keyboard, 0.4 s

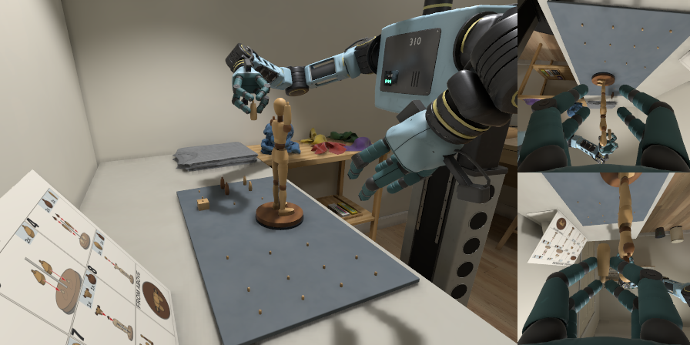R -14 75 734, 19 51 -84, 97 0 23, 13, tips 18 -15 131, 19 14 131, -19 10 129, -19 -10 130. L 177 160 407, -29 74 61, -91 0 -42, 41, tips 18 28 131, 19 -29 131, -19 -28 131, -19 28 131. Base. Camera 1165, -1 34 94, 100 2 0

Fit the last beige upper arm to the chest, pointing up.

R> d34 r15 s15 q4 x13 L> x1
